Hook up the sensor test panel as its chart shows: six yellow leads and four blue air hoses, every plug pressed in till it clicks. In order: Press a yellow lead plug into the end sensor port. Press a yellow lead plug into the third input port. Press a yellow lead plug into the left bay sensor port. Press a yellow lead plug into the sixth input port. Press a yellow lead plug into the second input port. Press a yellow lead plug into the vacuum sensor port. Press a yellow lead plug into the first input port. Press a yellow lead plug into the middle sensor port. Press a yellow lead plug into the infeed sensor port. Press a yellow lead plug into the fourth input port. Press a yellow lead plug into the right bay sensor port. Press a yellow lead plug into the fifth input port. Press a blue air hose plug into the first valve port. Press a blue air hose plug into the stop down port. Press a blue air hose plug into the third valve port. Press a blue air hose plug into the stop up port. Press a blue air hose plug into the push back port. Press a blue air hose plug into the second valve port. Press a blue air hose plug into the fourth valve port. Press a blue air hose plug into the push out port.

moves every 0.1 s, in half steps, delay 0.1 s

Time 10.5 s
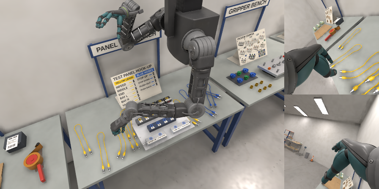C543 R453586455470565430447428456096t515488623i521606624m504606625r487607622e458646549 L443727405500600500597500526014t515474625i515433625m506457574r490460566e557686412

R500540500e500542500 L500542500e500542500
R500540500e500540500 L500540500e500542500
R500534500e497536497 L500534500e498540499
R500522500e495524493 L500522500e498534499
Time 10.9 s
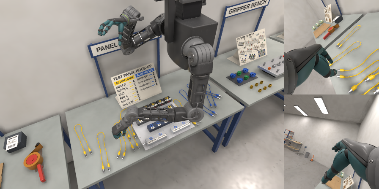C543 R453594455470565430447428456096t515488623i521606624m504606625r487607622e458655549 L443736405500600500597500526014t515474625i515433625m506457574r490460566e557695412

R500510500 L498510499e498518499
hold
hold
hold
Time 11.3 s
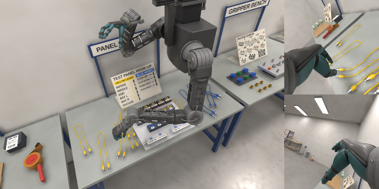C543 R453597455470565430447428456096t515488623i521606624m504606625r487607622e457658548 L443738405500600500597500526014t515474625i515433625m506457574r490460566e557700411

L502502501
hold
L501496517496500499500
L504488538490498496500
L504494562481498494500
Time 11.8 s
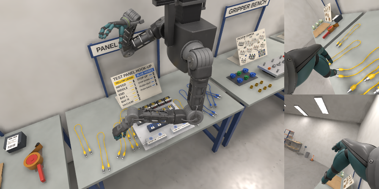C543 R453597455470565430447428456096t515488623i521606624m504606625r487607622e457658548 L443738407501600498596500526014t515474625i515433625m506457574r490460566e557700414

L504506581473498492500e485508535
L506522582468496491500e477502517
L503540572465496491500e466496499
L504554559464496490500e456492496
